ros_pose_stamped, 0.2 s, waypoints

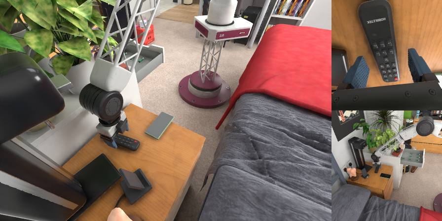R 796 -799 36, 0 0 -100, -81 58 0, 74. Camera 1154 -680 527, -66 14 -74, 23 97 -2
pose: {position: {x: 0.7955, y: -0.7992, z: 0.0358}, orientation: {x: -0.457, y: 0.889, z: -0.002, w: 0.000}}
gripper: {position: 0.0740}

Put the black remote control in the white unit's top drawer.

pose: {position: {x: 0.7954, y: -0.8003, z: 0.0210}, orientation: {x: -0.457, y: 0.889, z: -0.003, w: 0.000}}
